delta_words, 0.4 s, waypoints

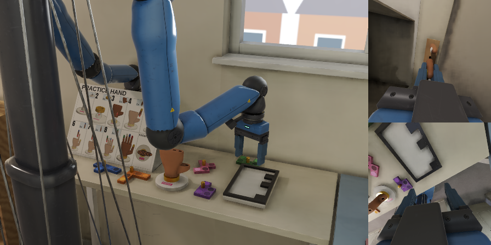R 209 562 1110, 0 100 0, 71 0 -71, 74. L -231 654 1637, -6 100 3, 40 0 92, 17. Base. Camera 741, 0 37 93, 100 0 0

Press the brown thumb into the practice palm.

R right 0 L right 18 up 111 near 29 tipaway 0 close 17 B500500500
